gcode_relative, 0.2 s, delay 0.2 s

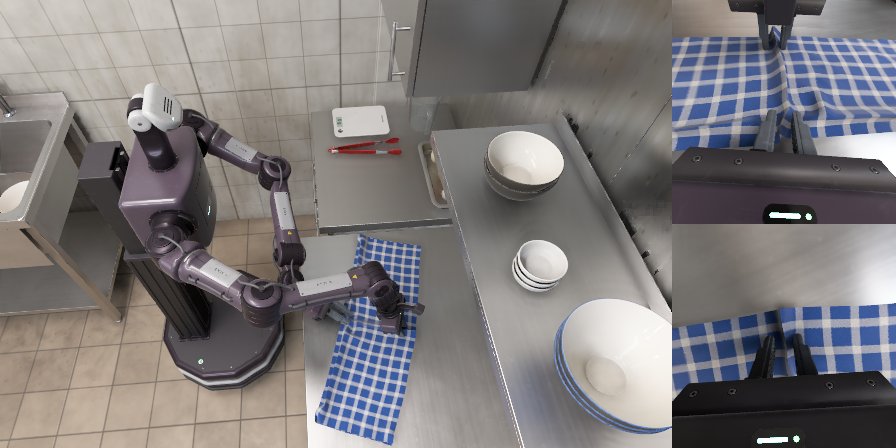R 682 -367 866, 33 -10 -94, -31 -95 -1, 21. L 523 -316 867, 76 -38 -53, -44 -90 0, 18. Camera 463 -913 2172, 3 59 -81, 100 -8 -2

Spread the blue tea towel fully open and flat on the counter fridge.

T1 G91 G1 X0.1 Y-0.4 Z0.0 A0.0 B0.0 C0.0 S16.5
T2 G91 G1 X0.0 Y0.4 Z-0.1 A-0.2 B-0.2 C0.0 S12.7
